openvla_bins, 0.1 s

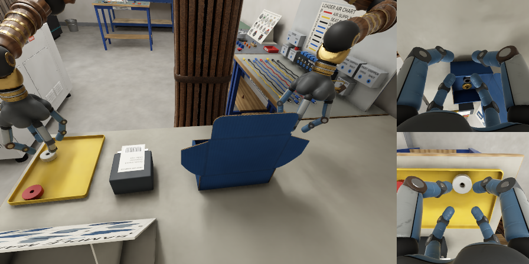R -524 38 650, -5 76 64, 58 -50 64, 62, tips 0 -41 178, 40 0 178, 0 40 178, -40 0 178. L 342 -31 675, -21 84 50, 82 43 -38, 55, tips 0 37 179, 37 0 179, 0 -37 179, -37 0 179. Base. Camera 549, 6 -76 -64

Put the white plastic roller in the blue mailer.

126 137 134 128 128 128 83 128 128 128 128 128 128 128 128 128 128 128 128 128 128 128 128 128 128 71 128 128 128 128 128 128 128 128 128 128 128 128 128 128 128
